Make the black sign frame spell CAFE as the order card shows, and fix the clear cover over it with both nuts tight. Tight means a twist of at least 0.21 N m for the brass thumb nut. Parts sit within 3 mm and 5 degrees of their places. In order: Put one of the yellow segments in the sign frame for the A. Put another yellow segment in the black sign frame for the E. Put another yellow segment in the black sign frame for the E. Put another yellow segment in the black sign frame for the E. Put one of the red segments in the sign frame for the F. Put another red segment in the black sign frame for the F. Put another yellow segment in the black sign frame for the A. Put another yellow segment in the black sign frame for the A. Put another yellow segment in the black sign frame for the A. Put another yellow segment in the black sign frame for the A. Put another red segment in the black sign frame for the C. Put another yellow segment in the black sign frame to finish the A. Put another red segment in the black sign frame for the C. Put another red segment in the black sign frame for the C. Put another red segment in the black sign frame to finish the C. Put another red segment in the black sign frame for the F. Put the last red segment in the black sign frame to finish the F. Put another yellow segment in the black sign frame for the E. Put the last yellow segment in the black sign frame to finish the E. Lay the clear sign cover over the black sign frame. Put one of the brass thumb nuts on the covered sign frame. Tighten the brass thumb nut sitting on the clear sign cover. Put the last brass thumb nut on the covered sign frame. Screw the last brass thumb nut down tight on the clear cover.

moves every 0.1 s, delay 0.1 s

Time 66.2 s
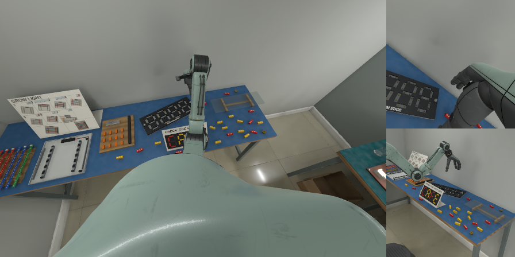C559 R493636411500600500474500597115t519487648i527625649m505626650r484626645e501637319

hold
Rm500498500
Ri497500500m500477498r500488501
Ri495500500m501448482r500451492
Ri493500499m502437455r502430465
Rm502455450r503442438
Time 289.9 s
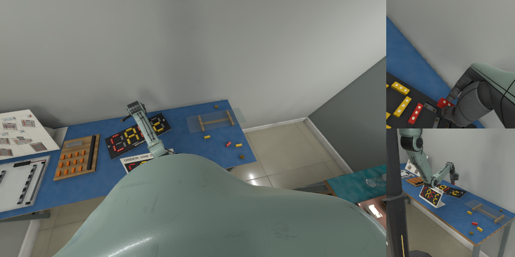C559 R400692394500600502452498588002t520540649i521569651m508553580r487550572e466647297

R493524500
R498521500
R500516500
R501511500
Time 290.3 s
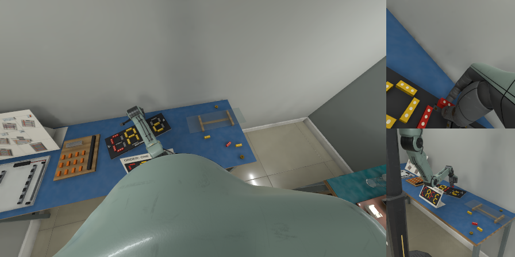C559 R398701394500600502452498588002t520540649i521569651m508553580r487550572e465647297

R501507500500500500500
R501504501
hold
hold
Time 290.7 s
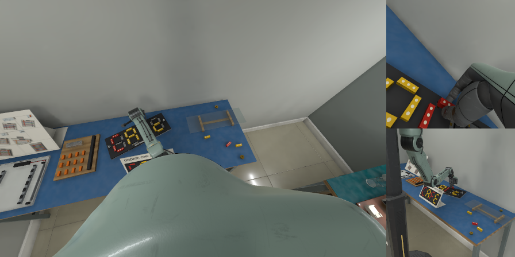C559 R398703394500600502452498588002t520540649i521569651m508553580r487550572e465647297

hold
R500500499
R499501499500501500500
hold
R500501500
hold
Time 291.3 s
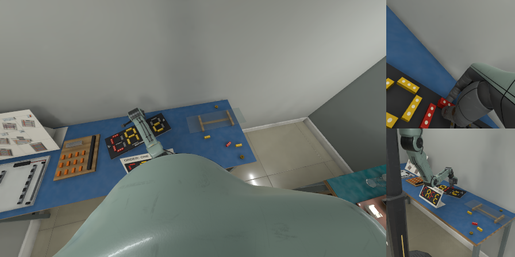C559 R398704394500600502453498588002t520540649i521569651m508553580r487550572e465647297

R501501500
R501501500
R500502499
hold
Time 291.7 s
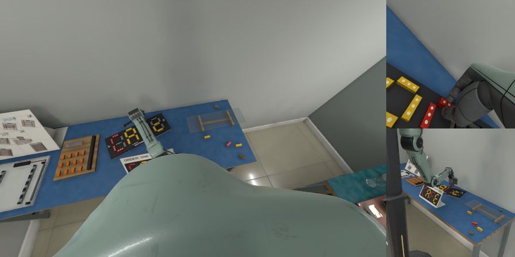C559 R398704394500600502453498588002t520540649i521569651m508553580r487550572e465647297

R500502500
hold
R500500500
hold
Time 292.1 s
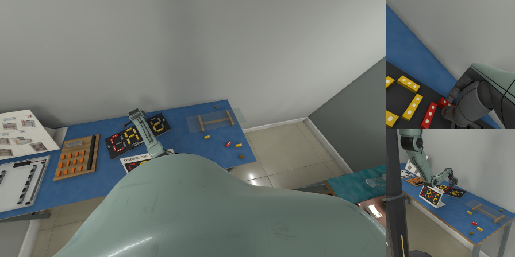C559 R398705394500600502453498588002t519540649i521569651m508553580r487550572e465647297

hold
hold
hold
hold
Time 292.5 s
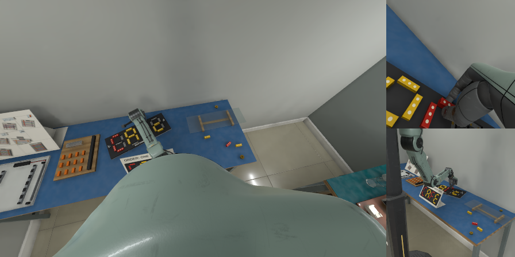C559 R398705394500600502453498588002t519540649i521569651m508553580r487550572e465647297

Rt501506499
Rt501503499i501496499
Rt500501500i500501500
Rt500499500
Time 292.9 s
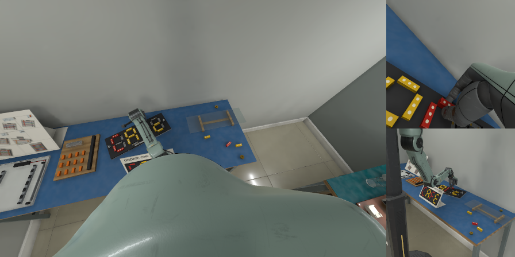C559 R398705394500600502453498588003t519540649i522569651m508553580r487550572e465647297

Ri500501500
Rt500499500i500501500
Rt500499500
Rt500495500i499505500m500500501r500500501
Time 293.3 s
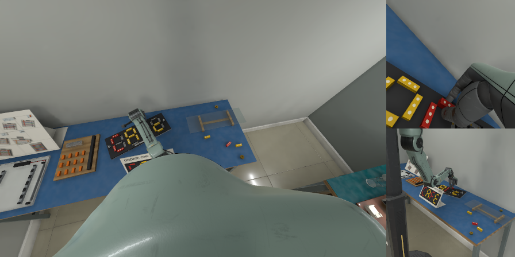C559 R398705393500600502453498588005t519538649i522571651m508553580r487550572e465647297

Rt501493499i499508499m500500503r500499504
Rt500495500m500501504r500499506
Rt500499500m500501504r500499506
Rt500502500i500501500m500500503
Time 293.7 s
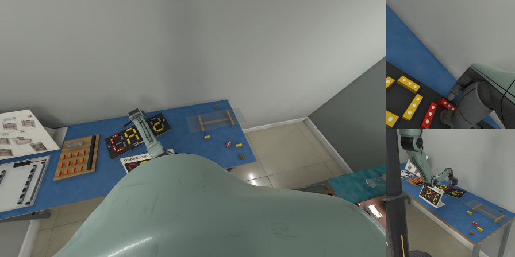C559 R398705393500600502453498588015t519532649i521578650m508554584r487548577e465647297

Rm500500503r500500502
hold
Rm500500502
hold
Rm500499501
Rm500499501
R500498500
R500496500m499499501
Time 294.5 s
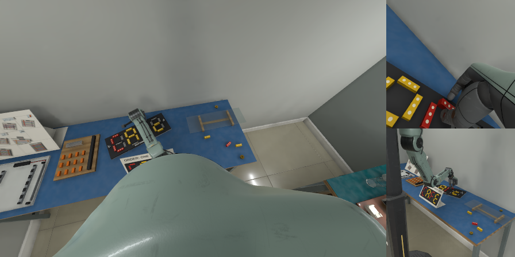C559 R398705393500600502453498588012t520534649i521578650m508553588r487548579e465647297

R501495500
R501495500m500500501
R500494499
R500494499
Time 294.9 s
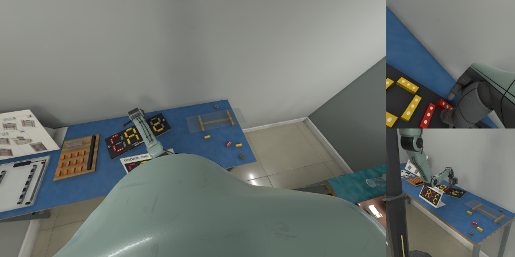C559 R398703394500600502453498588012t520534649i521578650m508552589r487548579e465647297

R500495499
R500496497
R500498495
R501500495
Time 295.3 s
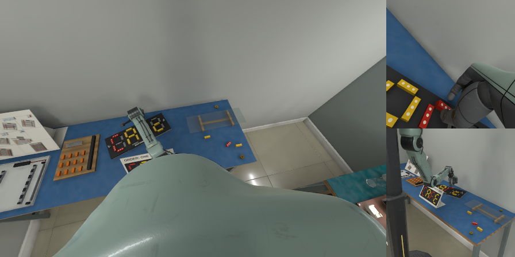C559 R398700392500600502453498588012t520534649i521578650m508553590r487548579e465648295

R501500495
R500500494
R500500494
R501500494
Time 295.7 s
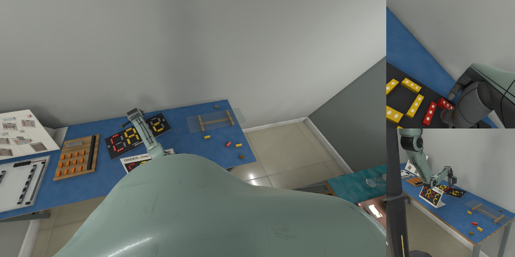C559 R399700390499600502453498588012t520534649i521578650m508553590r487548579e466649293

R500500495
R500502496
R500503497
hold
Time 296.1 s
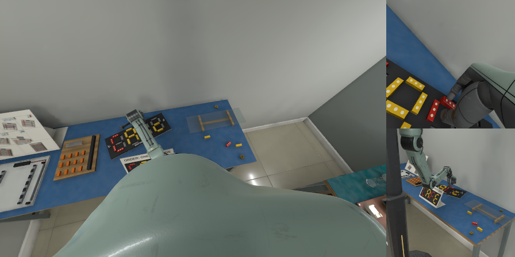C559 R399701388500600502453498588012t520534649i521578650m508553590r487548579e467650292

hold
hold
R501501500
hold
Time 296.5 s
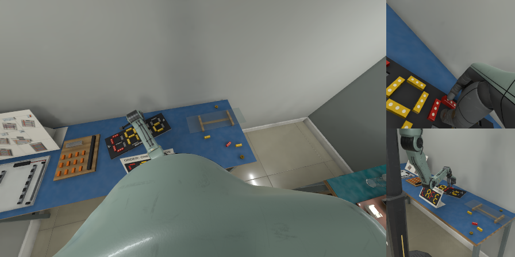C559 R399701388500600502453498588012t520534649i521578650m508553590r487548579e467650292

R501501499
R501501499
R501502499
R501502499
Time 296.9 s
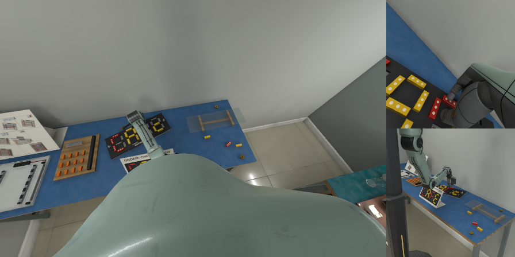C559 R399702387500600502453498588012t520534649i521578650m508553590r487548579e467650292

R501501499
R501501500
R501502500
hold
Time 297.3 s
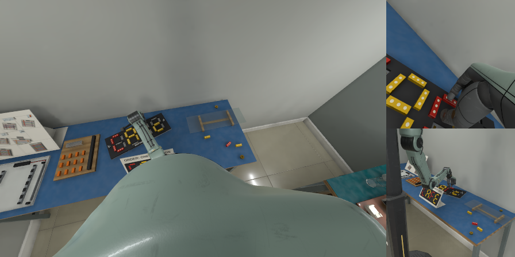C559 R400703387500600502453498588012t520534649i521578650m508553590r487548579e467651291

R500501500
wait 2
R500493500i499500500
R501483499
R504472499
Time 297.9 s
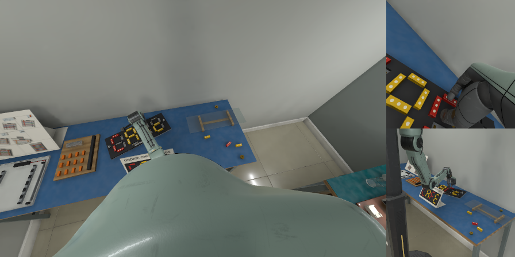C559 R400701387500600502453498588012t520534649i520578650m508553590r487548579e468651291

R510466498
R523469495
R535476492
R543487490499499500500
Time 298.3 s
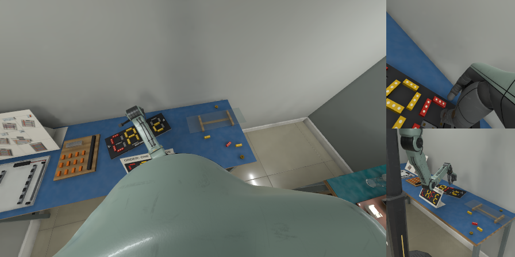C559 R407687385499600503453497588012t520534649i520578650m508553590r487548579e472653289

R547496490499498500500
R548501490499498499500
R548502490499498499500
R549503490499498500500
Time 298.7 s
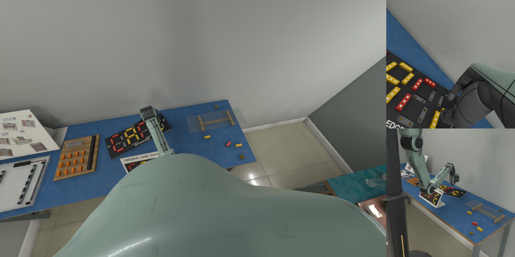C559 R427685381499600503451497587012t520534649i520578650m508553590r487548579e482658281

R549502490500498500500
R549502490500497499500
R548502490499497499500
R548502490
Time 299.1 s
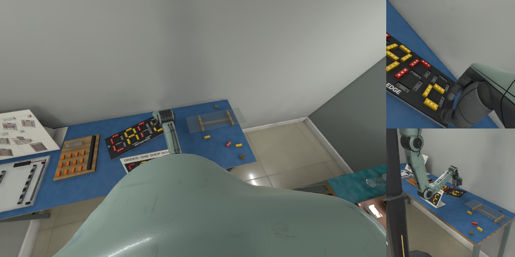C559 R449686376499600503447497585012t520534649i520578650m508553590r487548579e490660273

R548502490499498499500
R548502490
R547502489500498500500
R546501489500497500500
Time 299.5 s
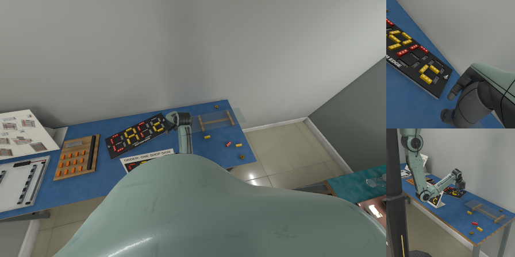C559 R468686372499600502445498584012t520534649i520578650m508553590r487548579e494661268

R547502489499498499500
R547502490499498499500
R547502491499498499500
R548502490499498499500
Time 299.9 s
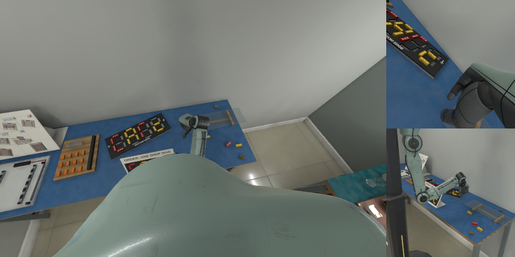C559 R491687366499600503442497581012t520534649i520578650m508553590r487548579e498662265

R549502490499498499500
R548502491499498499500
R548502491499498499500
R548502490499498499500
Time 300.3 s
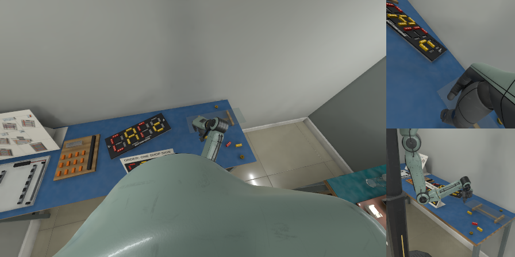C559 R512688362499600502439497579012t520534649i520578650m508553590r487548579e503661267

R548502490499498500500
R548502490499498500500
R548502490500498499500
R547501490
